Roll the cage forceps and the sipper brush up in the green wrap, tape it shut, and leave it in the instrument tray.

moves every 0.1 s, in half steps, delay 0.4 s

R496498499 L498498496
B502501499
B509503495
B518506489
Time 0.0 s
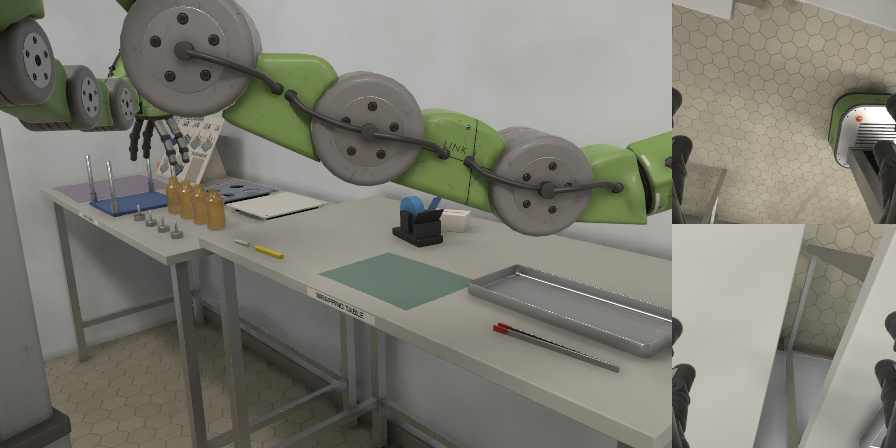C516 R622588396500600500421500561126t518426647i518574647m482574647r482426647e545536393 L394559604501600500579499439126t518574647i518426647m482426647r482574647e391522532

B527509483
B534512479
B541515475
L497502503 B546516472
R498496499 B550517469
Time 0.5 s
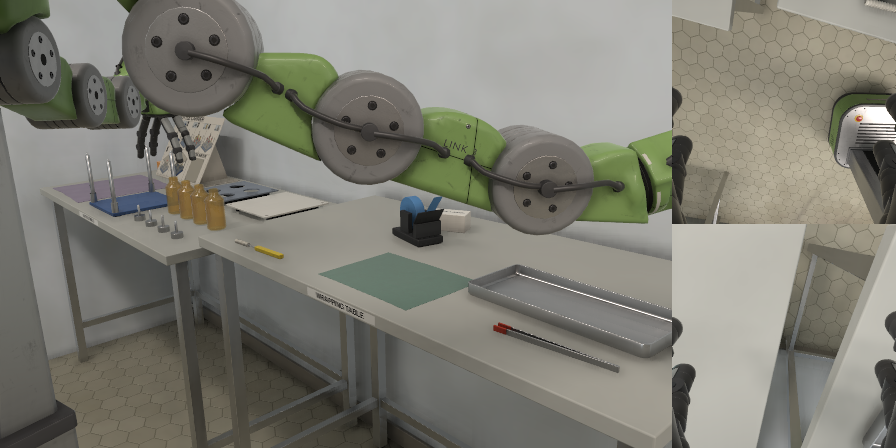C516 R623588396500600500423500564126t518426647i518574647m482574647r482426647e547536396 L401558610501600500578499437126t518574647i518426647m482426647r482574647e397522539

B552518468
B553518468
B551517469
B548516471
B543515473
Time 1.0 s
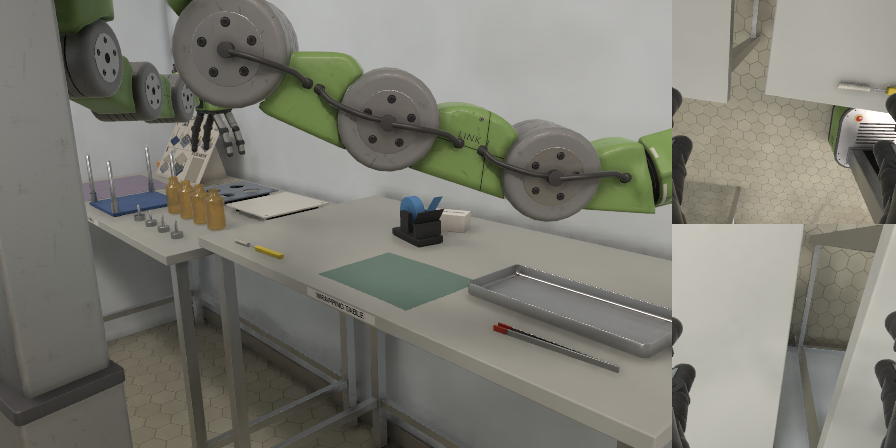C516 R629588400500600500429500570126t518426647i518574647m482574647r482426647e552535404 L427559633501600500572499430126t518574647i518426647m482426647r482574647e414522558

B538513477
B531511481
B522508487
B513505492
hold
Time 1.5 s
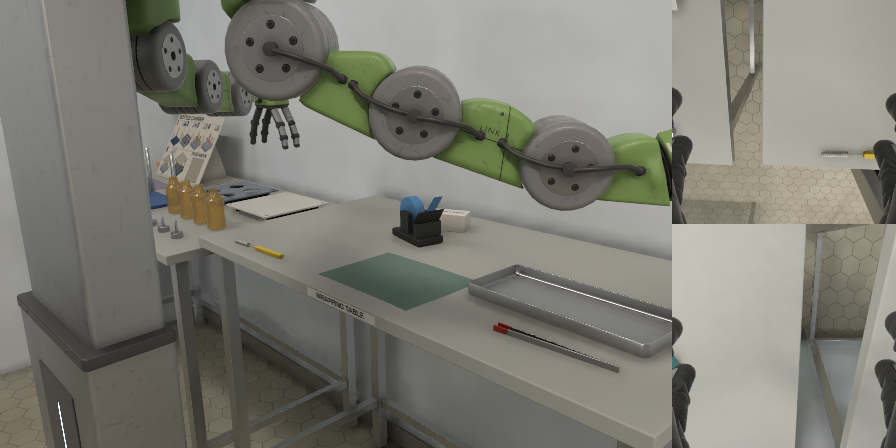C516 R637588402500600500437500578126t518426647i518574647m482574647r482426647e562536415 L463559657500600499563499423126t518574647i518426647m482426647r482574647e443522586

hold
hold
hold
hold
hold
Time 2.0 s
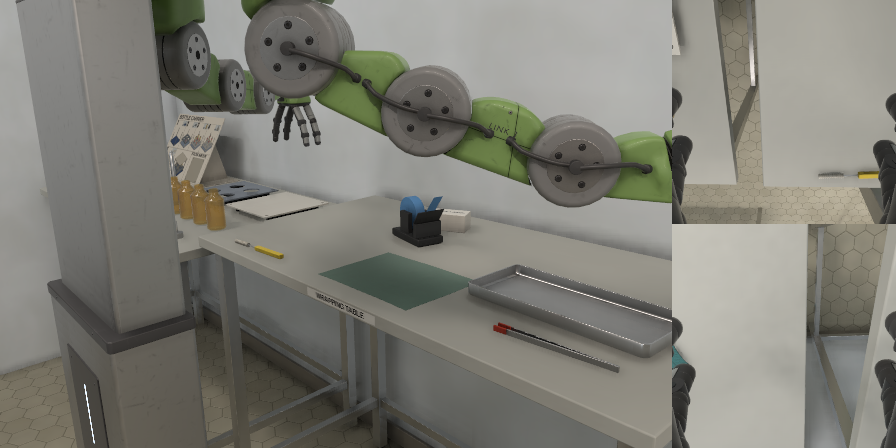C516 R639588402500600500439500579126t518426647i518574647m482574647r482426647e564536418 L471559662500600499561499421126t518574647i518426647m482426647r482574647e450522592

hold
hold
hold
hold
E511509
